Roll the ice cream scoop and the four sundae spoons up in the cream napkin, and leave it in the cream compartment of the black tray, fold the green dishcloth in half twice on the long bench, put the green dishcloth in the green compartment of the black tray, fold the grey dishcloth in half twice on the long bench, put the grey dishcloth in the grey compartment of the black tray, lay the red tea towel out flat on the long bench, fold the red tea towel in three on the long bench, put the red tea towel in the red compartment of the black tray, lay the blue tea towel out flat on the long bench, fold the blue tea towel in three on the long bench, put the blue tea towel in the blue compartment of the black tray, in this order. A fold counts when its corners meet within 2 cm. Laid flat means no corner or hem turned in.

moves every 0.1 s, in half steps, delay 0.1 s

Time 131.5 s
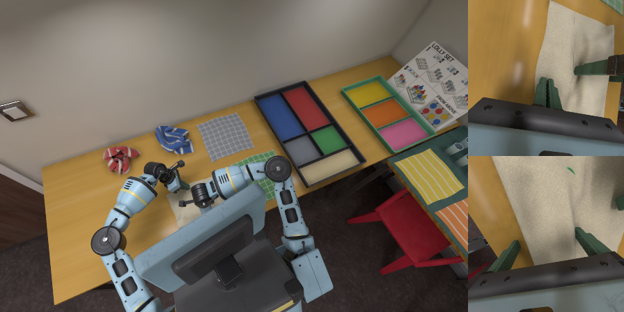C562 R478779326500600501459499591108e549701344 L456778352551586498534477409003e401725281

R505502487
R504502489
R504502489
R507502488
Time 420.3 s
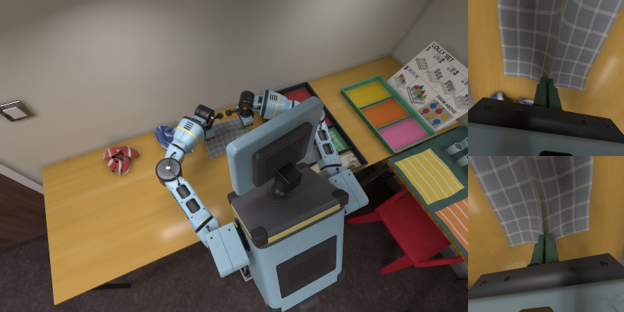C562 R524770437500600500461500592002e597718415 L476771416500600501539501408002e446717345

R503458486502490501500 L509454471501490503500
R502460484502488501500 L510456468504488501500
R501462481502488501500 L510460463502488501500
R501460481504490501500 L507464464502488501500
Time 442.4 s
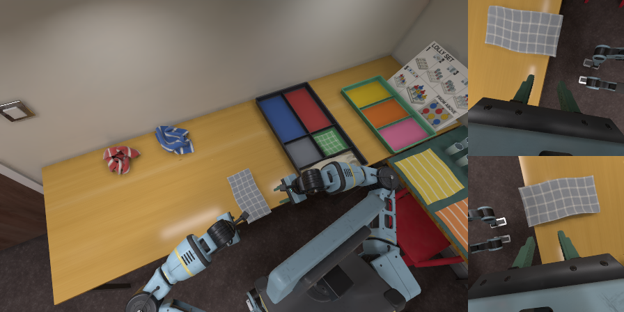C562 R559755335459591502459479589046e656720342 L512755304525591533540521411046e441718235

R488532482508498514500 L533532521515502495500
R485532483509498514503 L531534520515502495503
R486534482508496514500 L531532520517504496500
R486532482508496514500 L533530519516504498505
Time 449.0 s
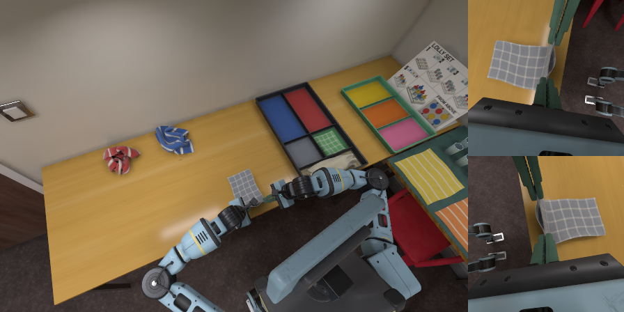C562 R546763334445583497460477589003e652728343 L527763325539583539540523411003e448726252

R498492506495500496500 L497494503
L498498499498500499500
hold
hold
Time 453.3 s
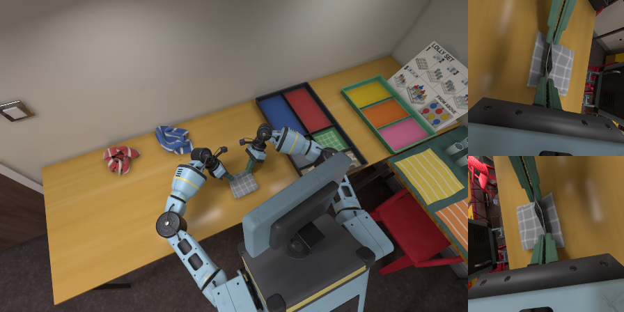C562 R527773372470575441464549580003e613737371 L509772363564575482536451421003e452736299

R496516509480500490500 L497516507479500492500
R497512507486500492500 L497512507485500494500
hold
hold
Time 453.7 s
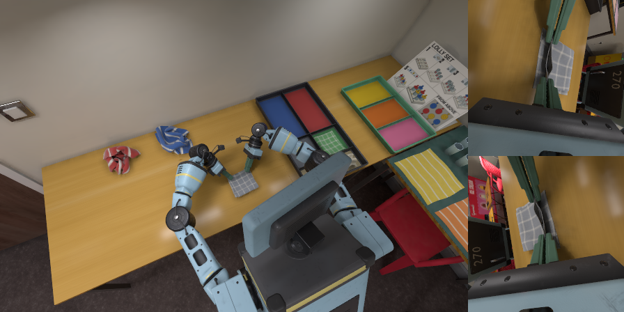C562 R527776375475566429468563571003e603740369 L508776365569566471532437429003e459739304

hold
R501498496500502500514 L501498496500500500514
R503496493500502500515 L502496494498500499515
R505494491 L505494493
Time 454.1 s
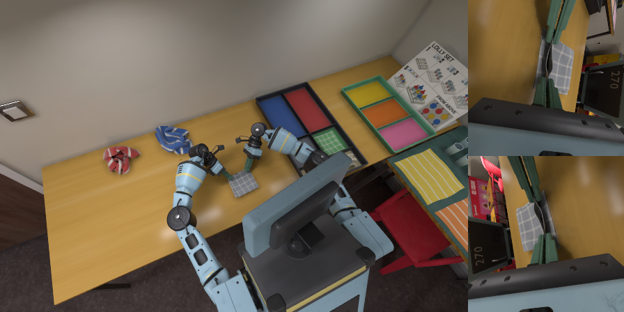C562 R527776374475566429469564570008e603740369 L508776364569566471532436430009e459739304

R504496495 L502496494
R505490504 L494492500
R506486511 L487486506
R508484514 L484482507
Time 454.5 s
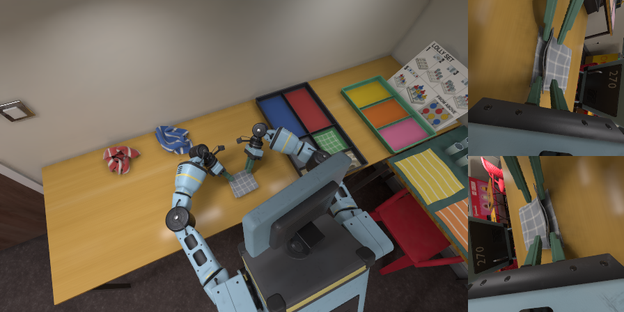C562 R528775374475566429469564570018e605739370 L508775363569566470531435430018e458738303

R508484514500498500505 L484484507500500500505
R509482516 L483486506
R508484518 L484484507502500501500
R509484516504496501500 L483482504504502506500
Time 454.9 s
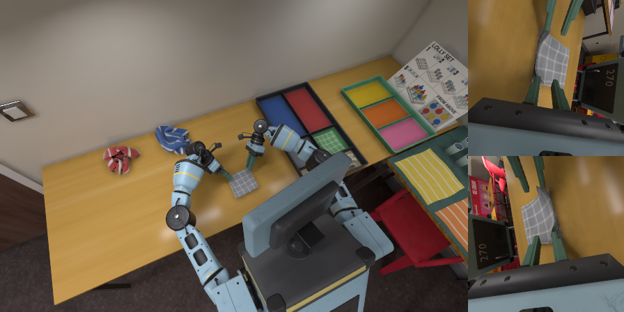C562 R529771377476566429469564570023e605737370 L505771365569566470531435430023e459736304

R510482513512492502507 L480482501508504512500
R515476517520486504500 L471476497513506516500
R519468522526480504506 L464468494517508522505
R519464522528478505500 L462464494518508524500
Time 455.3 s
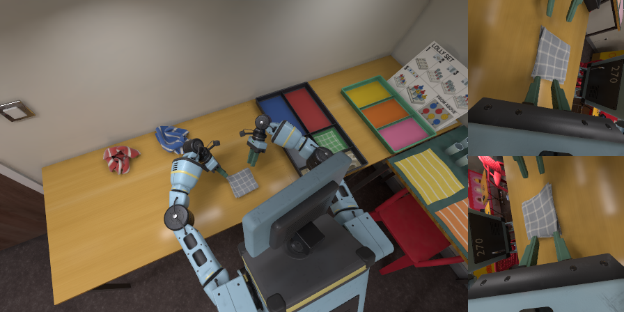C562 R532767380478571433463557573030e605733370 L500767365564572473534442426023e457732303

R515464521528480506505 L462464492517508524506e476454478
R508470514526478506500 L466468489515508521500
R502474507524476505500 L467470485514508518500
R496480500519472505500 L470474482511506517500
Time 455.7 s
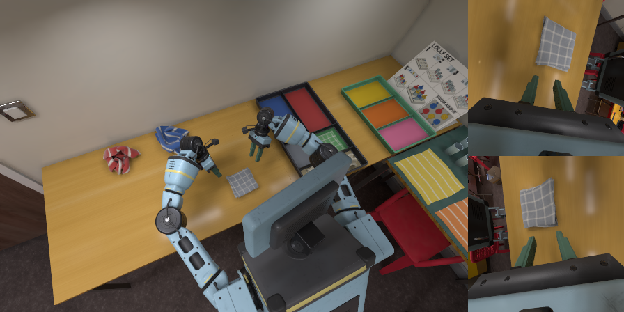C562 R535759385485583446449540576041e606725371 L492759363548585480538459417031e452723299

R494486500516470504500 L475476482508502514500
R492488499516470504500 L479480481506502513500
R490488498515470506504 L480480479504502512503
R489488496515468506500 L481478478504502512500
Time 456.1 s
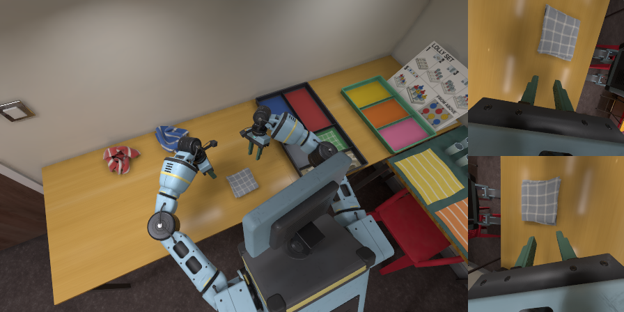C562 R534756385492589456432528568041e603721370 L486754359538591485539469413031e447718294

R487490495516468504504e486478492 L480478475506502513500
R485490494516468504500e486472492 L482478476506502513500
R485486494515470506500e485468494 L480480475504502512500
R485486494513470505500e486474492 L480480473504502512500
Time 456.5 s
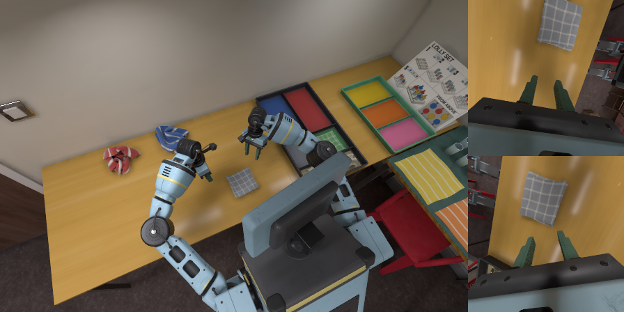C562 R531754384499594465416518552045e599717368 L482749354528595488541477412034e444714289

R485486494515468506503 L480480473506502511503
R485490494516468504500 L480482475506502513500
R484488496516470504500 L479480477506502513500
R484490496515470506500 L480480475504502512500
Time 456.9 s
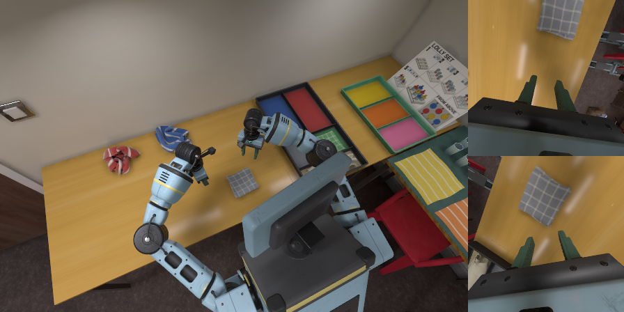C562 R528750382502597476406510532048e597712367 L478745348519598492541484410037e440711283

R485490494515468506503 L480480475506500513500
R485490494515468506500 L479480477506500513500
R483488493515470506500 L478478479504502512503
R482488495513470505500 L478478479504502512500e492480476
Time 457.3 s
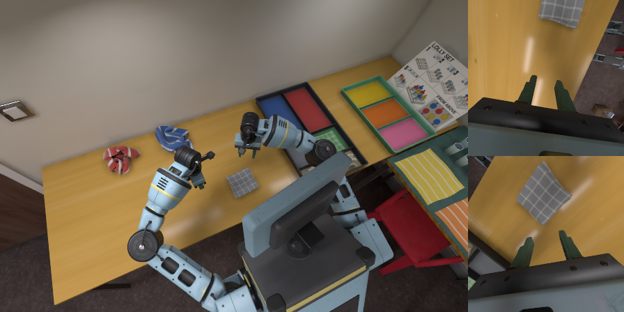C562 R524748381502599488401504510051e595709366 L473741343510599496542492410037e437708278

R484488496514470503500 L481478478506502511500e492474471
R489488496512476502500 L484482481505502510500e493478474
R493492497509482504505 L488488487502502507500
R496498500 L494494493
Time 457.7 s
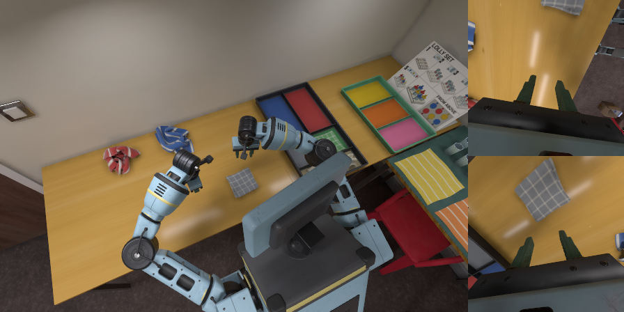C562 R521745380501600498401501489051e594707365 L469736338501600500541499409040e436703273

R499500502502498501496
L500500500502500501500
R500500500
L500500500500500500500
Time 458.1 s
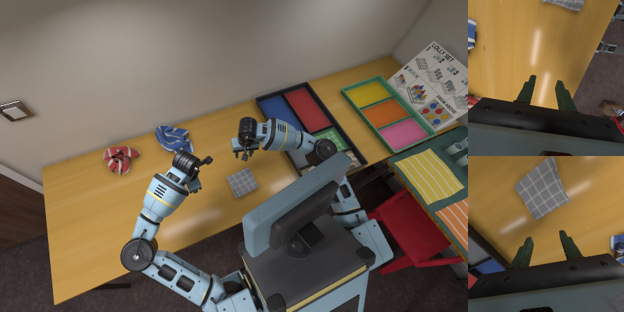C562 R521745380500600500401500484052e595707365 L468735338499600500541500409040e436703272

hold
hold
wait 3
R499500497
hold
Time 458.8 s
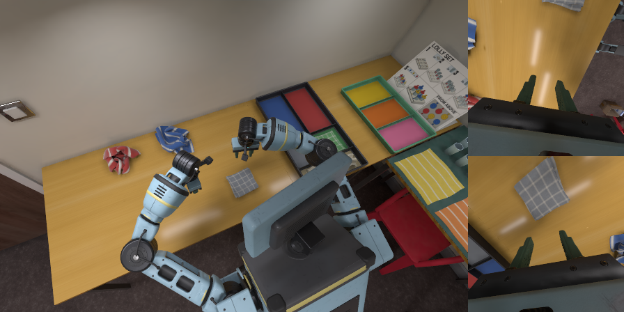C562 R521745380500600500401500485052e595707365 L468735338499600500541500409040e436703272

hold
hold
B495501500
B483503499
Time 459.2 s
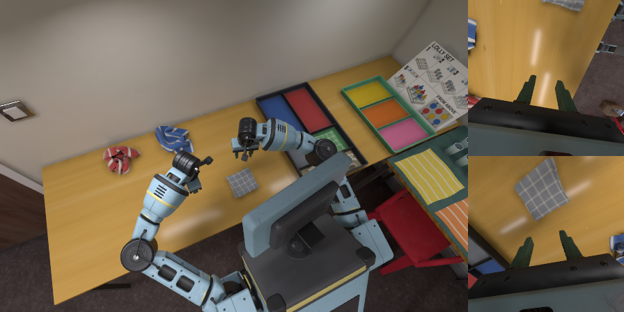C562 R520745380500600500401500485052e594707365 L468735338500600500541500409040e436703272

B468505499
B456507499
B451508499
R501498498 B455508499
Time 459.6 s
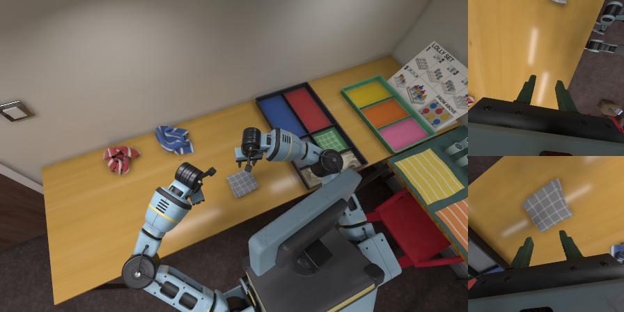C562 R525745366500600500401500485052e598707353 L472735323499600500540500408040e439703260

B466506499
B483503499
hold
hold
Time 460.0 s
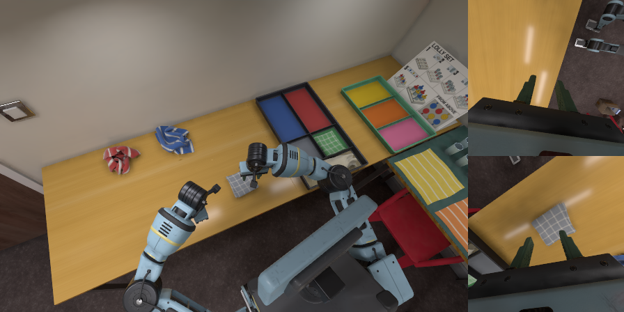C562 R528745353500600501401500485052e602707338 L476735310499600500540501408040e443703246

hold
hold
hold
hold
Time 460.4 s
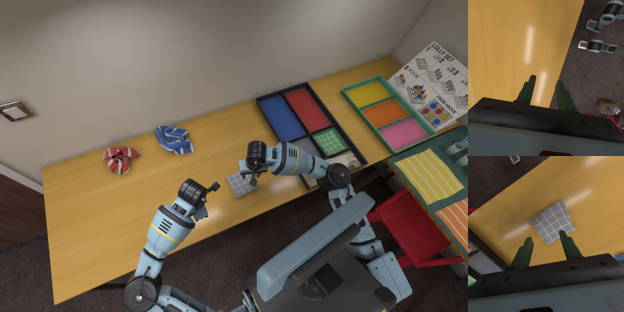C562 R528745354500600500401500485052e602707339 L475735312499600500540500408040e442703246

hold
R497510503500496500500
R494522504500492500500
R491536507500488500500
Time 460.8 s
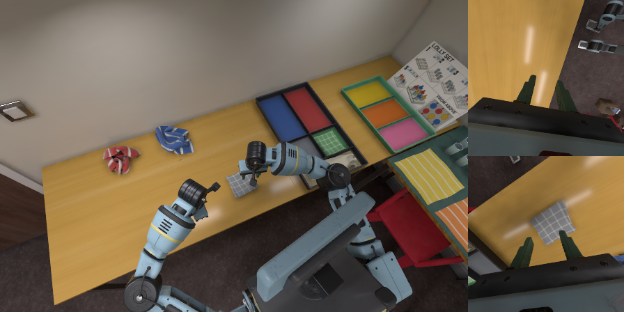C562 R528747355500600500401500483052e602707339 L476735312499600500540500408040e442703246

R487544510500486500500
R485548511500484500500
R486550514500484500500
R486550514500484500500
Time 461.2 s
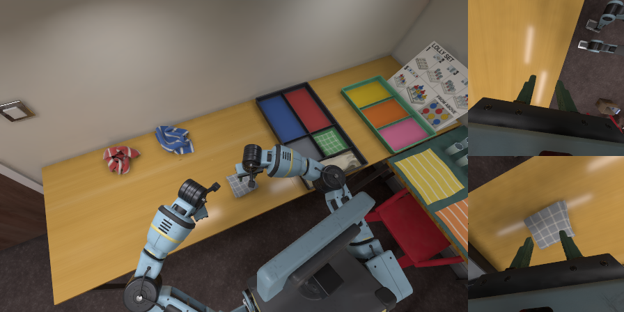C562 R525756357500600500404500473052e600712339 L475735312499600500540500408040e443703246

R486552514500484500500
R487550512500484500500
R489550511500486500500
R494552510
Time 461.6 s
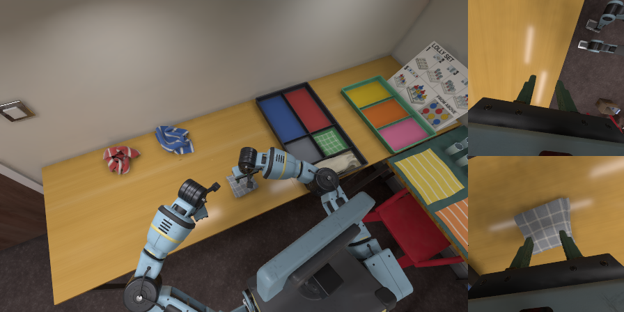C562 R522767359500600500408500461052e596718338 L475735312499600500540500408040e443703246

R498552510
R500542506
R501526503
R500514500
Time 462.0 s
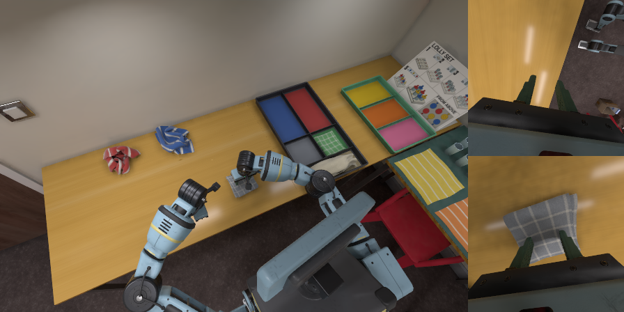C562 R521777361500600500409500459052e595723338 L475735312499600500540500408040e443703246

hold
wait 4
R499498502
hold
hold
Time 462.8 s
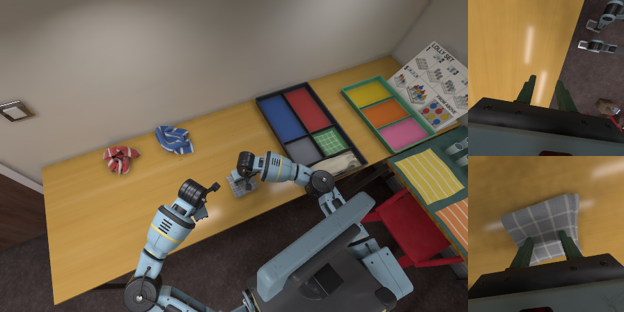C562 R521778361500600500409500460052e595724338 L475735312499600500540500408040e443703246

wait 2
R500504500
hold
R502506501
R503506499500502500500
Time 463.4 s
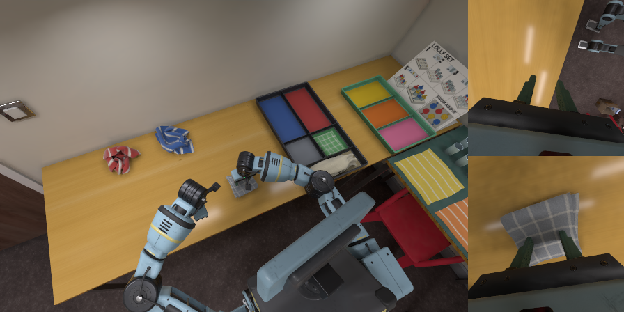C562 R521779361500600500409500460052e595725338 L475735312499600500540500408040e443703246

R504506495500508500500
R508506490500516500500
R510506485500522500500
R514504482500526500500
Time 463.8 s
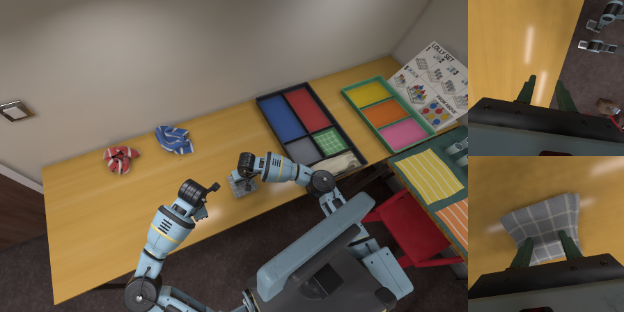C562 R522779360500600500406500465053e597725339 L475735312500600500540500408040e442703246

R514504482498528499500
R514506482498528499500
R514506482499528497500
R514504482499528497500
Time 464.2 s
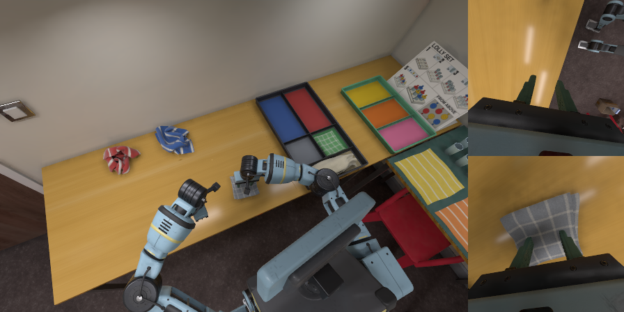C562 R525779357499600500401499485053e601725341 L475735312500600500540500408040e442703246

R514504482501528498500
R515506482500528500500
R515506482498528499500
R514504480499528497500
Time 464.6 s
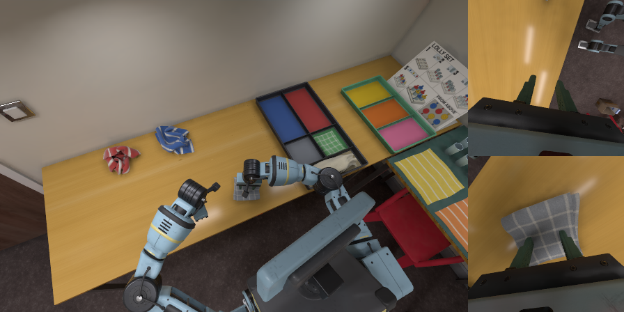C562 R527779353499600500400499505053e604725342 L475735312500600500540500408040e442703246

R514504480499528497500
R514506482498528499500
R514506482498528499500
R514504482499528497500
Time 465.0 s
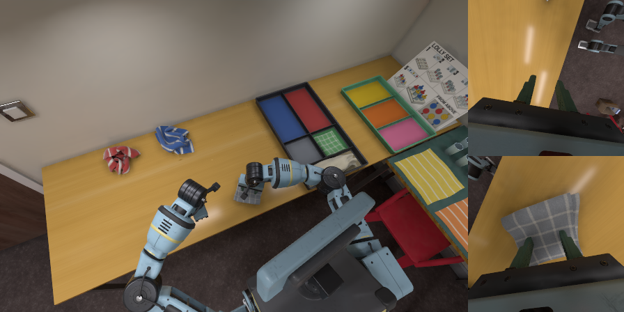C562 R530779349499600500403499526053e607725343 L475735312500600500540500408040e442703246

R514504480499528497500
R514506482499530497500
R515506482500530500500
R515504482500528500500
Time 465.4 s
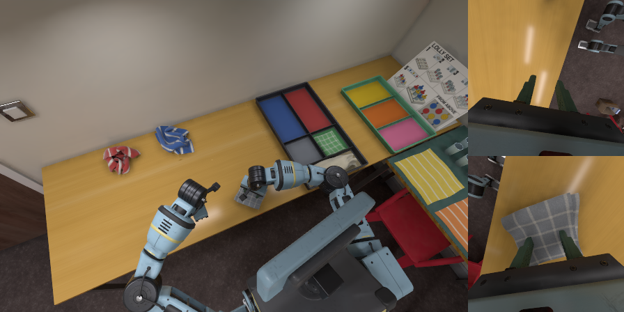C562 R533779346499600500411499546053e610725343 L475735312500600500540500408040e442703246

R514504480499528497500
R514506482499528497500
R514506482498528499500
R515504482498528499500
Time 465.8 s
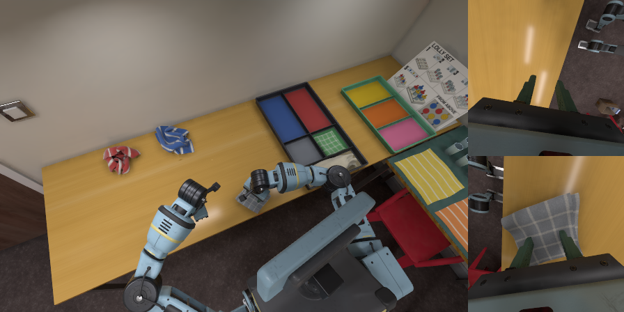C562 R535779342499600501423499563053e613725344 L475735312500600500540500408040e443703246

R516504481499528497500
R514506482499528497500
R514506482498528499500
R514504482498528499500
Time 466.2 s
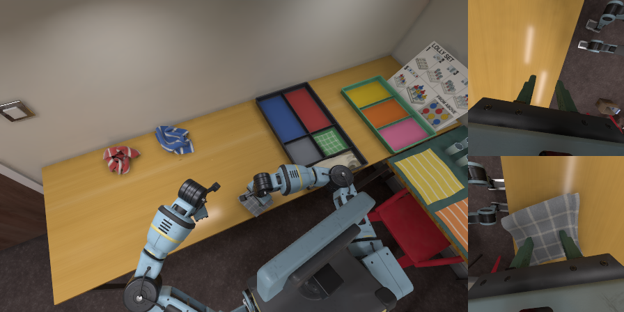C562 R538779338499600500437499578053e615725345 L475735312500600500540500408040e443703246

R514504480498528499500
R513506484499526497500
R511506487499520497500
R508504490498512499500
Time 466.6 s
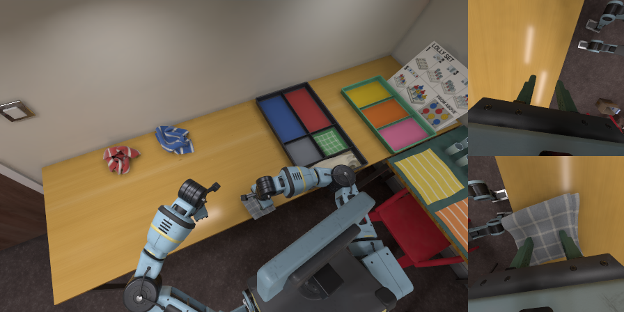C562 R541779335499600500454499589053e617725345 L476735312500600500540500408040e443703246

R504504495498506499500
hold
hold
R504496495503500499500
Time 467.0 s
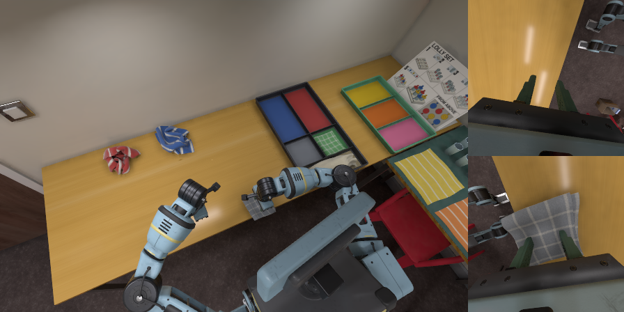C562 R541779334499600500459499591053e618725345 L476735312499600500540500408040e443703246

R505488491506500500500
R510480485513500505500
R514478475519500507500
R516484470520500510500
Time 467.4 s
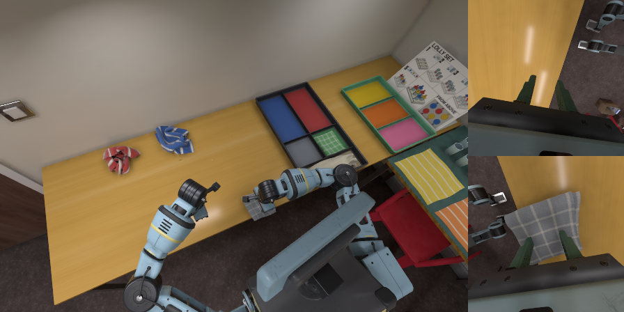C562 R543777332498600506459494591052e619723345 L475735312500600500540500408040e443703246

R516494470520500510500
R514506469522500509500
R511516472524500509500
R507526483524500509500
